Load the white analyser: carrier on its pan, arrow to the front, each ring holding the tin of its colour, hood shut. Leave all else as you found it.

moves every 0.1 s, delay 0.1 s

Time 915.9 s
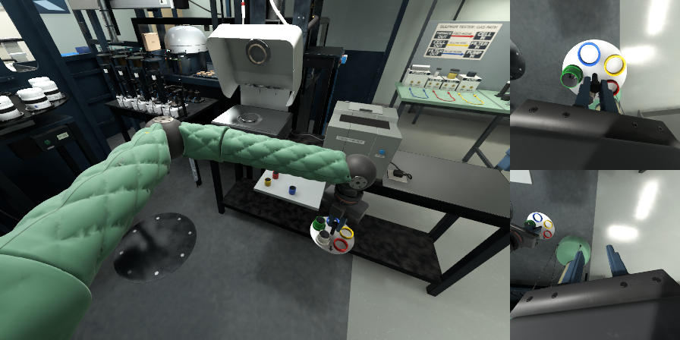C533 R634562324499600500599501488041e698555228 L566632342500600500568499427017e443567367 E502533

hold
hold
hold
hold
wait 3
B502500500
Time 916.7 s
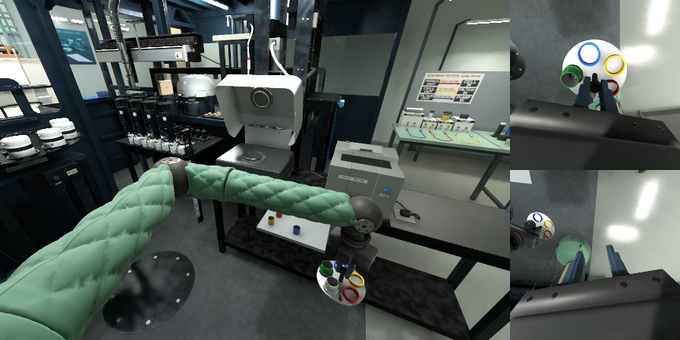C528 R635564323499600500599501488041e698557225 L567634341500600500568499426017e444570367 E502528

B506500500
B511500500
B515500500
B519500500
B522500500
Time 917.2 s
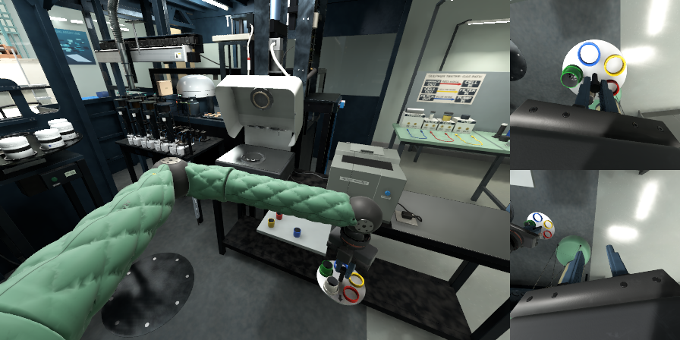C528 R635564323499600500599501488041e698557226 L567635341500600500568499426017e444570367 E502528

B526500500
B530500500
B532500500
B535500500
B537500500
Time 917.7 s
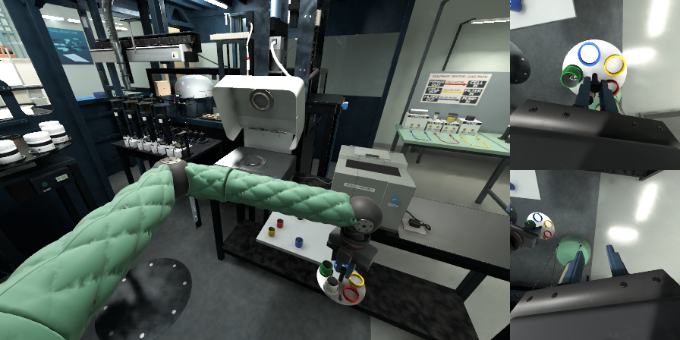C528 R635564323499600500599501488041e698557226 L567635341500600500568499426017e444570367 E502528

B538500500
B540500500
B541500500
B540500500
B541500500
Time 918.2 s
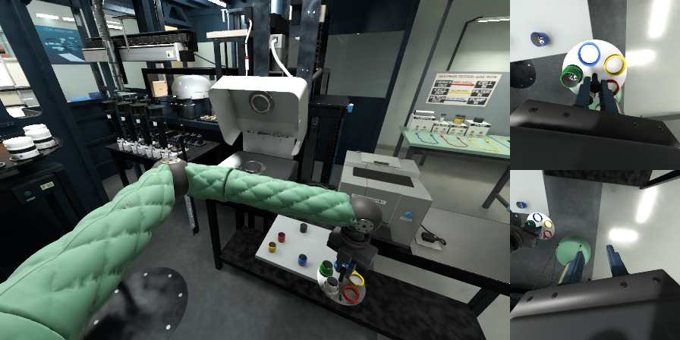C528 R635564323499600500599501488041e698557225 L567635341500600500568499426017e444570367 E502528

B541500500
B540500500
B537500500
B535500501
R498499497 L499499498 B534500501
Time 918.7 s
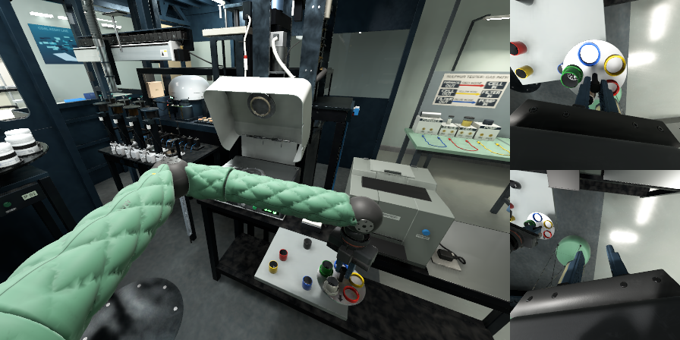C528 R635564323499600500599501488041e698557225 L567635341500600500568499426017e444569366 E502528

B532500500
B528500500
B525500500
B522500500
B518500500
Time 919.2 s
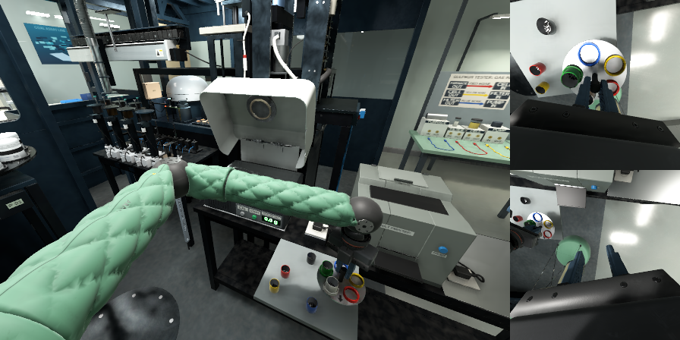C528 R634564323499600500599501488041e698557225 L567635341500600500568499426017e444570367 E502528

B513500500
B509500500
B505500500
hold
hold
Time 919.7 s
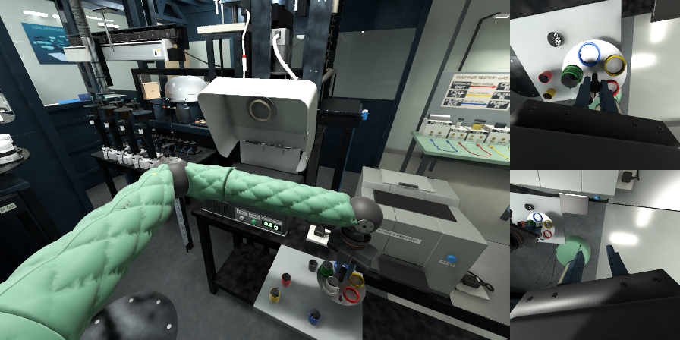C528 R634564322499600500599501488041e698557225 L567635341500600500568499426017e444569367 E502528

L499506501500501500500
L498514504500502500500
L497522505500503500500
L498529505500504500500
L499529502
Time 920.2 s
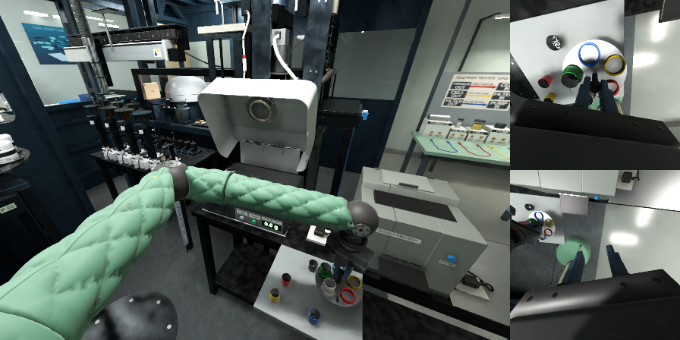C528 R634564323499600500599501488041e698557225 L566640343500600500566500425017e443573367 E502528

L499526500501501500500
L499521499
L499516499e503506499
L499512499
L499507499
